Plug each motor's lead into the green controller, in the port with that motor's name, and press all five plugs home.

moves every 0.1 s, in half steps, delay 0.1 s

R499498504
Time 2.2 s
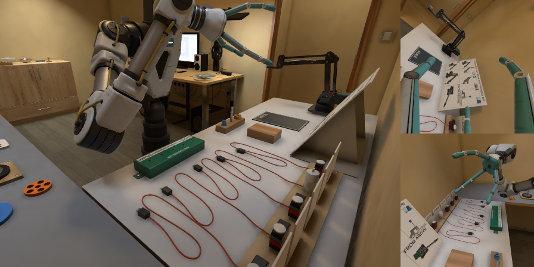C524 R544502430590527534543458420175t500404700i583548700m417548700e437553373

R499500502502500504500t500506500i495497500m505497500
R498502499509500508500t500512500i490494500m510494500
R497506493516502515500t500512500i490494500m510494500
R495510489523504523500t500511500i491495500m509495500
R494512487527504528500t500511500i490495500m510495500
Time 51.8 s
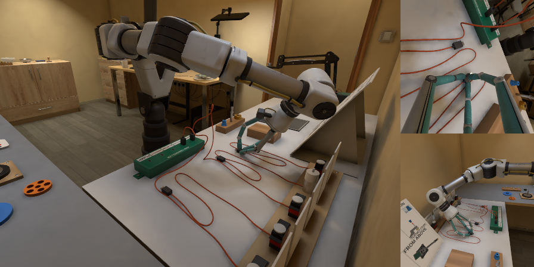C524 R535585410451580535518470594011t500488699i507504698m488509699e484503381

R499498504t500512496i485491494m515488493
R499490504t500513496i485491494m517487493
R501478503
R499468502
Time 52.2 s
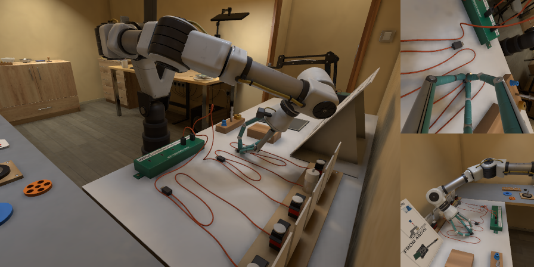C524 R535584410451580535518470594008t500488699i504502697m489509699e484503381

R499468502t500511496i493497498m514488494
Rt500509497i498499500m511489495
Rm511488495
hold
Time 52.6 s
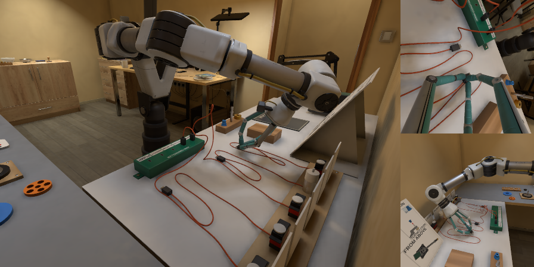C524 R535580410451580535518470594006t500488699i502501697m489509699e483500380

Rm510487494
hold
R501494503t500512496i495498498m513485493
R498478503502494494500t500517493i489495495m519482490
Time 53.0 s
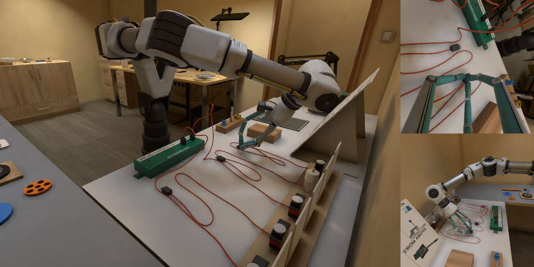C524 R535580410451580535518470594007t500488699i502501697m489509699e483500380

R495460504502488487500i489494495m519481490
R486436503503478478500
R478422500503472473500m520480490
R465416499504468469500
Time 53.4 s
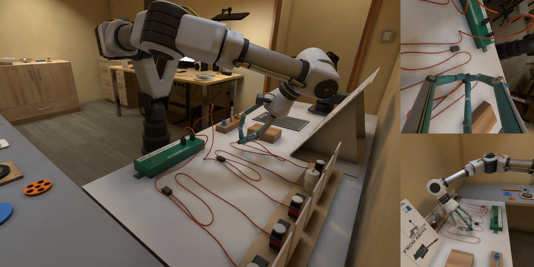C524 R534574410455584532508468594005t500489698i501501697m489509699e480496378

R457418496505466467500t499517494i490495496m519479489
R448424495506466466500
R441430492506466468500
R433438492505466467500
